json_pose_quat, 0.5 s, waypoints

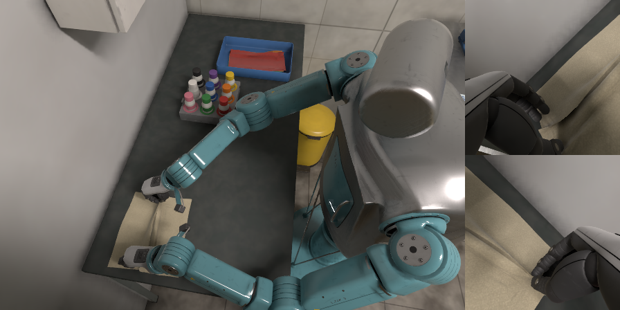R 664 -10 29, -1 -2 -100, 98 -19 -1, 0, tips 16 48 122, 20 59 125, 5 60 123. L 694 178 18, 13 1 -99, -98 14 -13, 39, tips 15 -21 124, 21 -75 125, 4 -75 125. Base. Camera 442 375 885, 0 -54 -84, -100 1 0
{"right": {"position": [0.664, -0.010, 0.029], "rotation": [0.004, 0.770, 0.637, -0.013], "gripper": 0.000, "thumb": [0.016, 0.048, 0.122], "index": [0.020, 0.059, 0.125], "middle": [0.005, 0.060, 0.123]}, "left": {"position": [0.694, 0.178, 0.018], "rotation": [0.053, -0.655, 0.752, -0.038], "gripper": 0.039, "thumb": [0.015, -0.021, 0.124], "index": [0.021, -0.075, 0.125], "middle": [0.004, -0.075, 0.125]}, "base": [0.000, 0.000, 0.000]}

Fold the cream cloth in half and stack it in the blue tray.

{"right": {"thumb": [0.018, 0.060, 0.116], "index": [0.021, 0.047, 0.121], "middle": [0.005, 0.059, 0.123]}, "left": {"position": [0.685, 0.181, 0.016], "rotation": [0.052, -0.655, 0.753, -0.036], "gripper": 0.047, "thumb": [0.015, -0.013, 0.125]}}
